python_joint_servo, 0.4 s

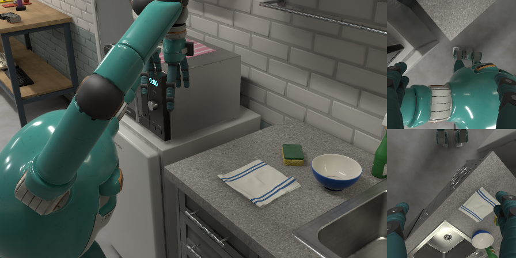R joints 170 45 -86 69 -40 115 161, 371 -22 366, 0 0 -100, 0 100 0, 126, tips 0 -75 146, 12 74 147, -12 74 147. L joints 168 81 -73 114 -28 115 -3, 242 190 308, 0 0 -100, 2 -100 0, 126, tips 0 75 145, 12 -74 147, -12 -74 147. Torso joints 383. Camera 600 -1042 805, -16 87 -46, 99 17 -2
right.servo_j([2.960, 0.782, -1.506, 1.209, -0.704, 2.010, 2.806])
right.gripper.move(0.126)
right.move_thumb(0.000, -0.075, 0.146)
right.move_index(0.012, 0.074, 0.147)
right.move_middle(-0.012, 0.074, 0.147)
left.servo_j([2.926, 1.418, -1.271, 1.981, -0.495, 2.008, -0.047])
left.gripper.move(0.126)
left.move_thumb(0.000, 0.075, 0.145)
left.move_index(0.012, -0.074, 0.147)
left.move_middle(-0.012, -0.074, 0.147)
torso.move(0.383)

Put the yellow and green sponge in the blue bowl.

left.servo_j([2.858, 1.374, -1.328, 1.933, -0.665, 1.986, 0.060])
